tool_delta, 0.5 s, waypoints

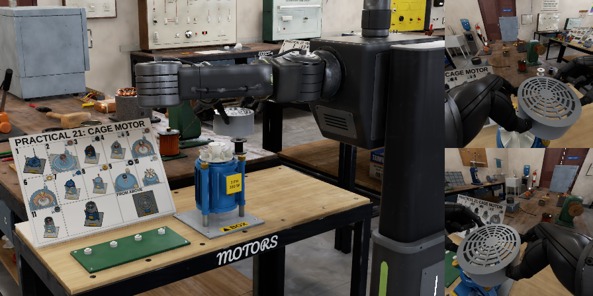R 70 353 1631, -45 80 -40, -66 0 75, 35, tips 10 8 105, 11 73 105, 6 37 59, -8 34 52, -18 33 47. L -11 353 1561, 46 79 40, 66 0 -75, 34, tips 9 -8 104, 11 -71 105, 5 -37 56, -8 -35 50, -18 -34 45. Base. Camera 1412, 0 27 96, 100 1 0

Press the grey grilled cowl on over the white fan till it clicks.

R545498554496501504484t504508500i502491500m500500499r500501498l501501499 L439496473497501505499t504499500i502502500m500500503r500501503l500501502 B500500500
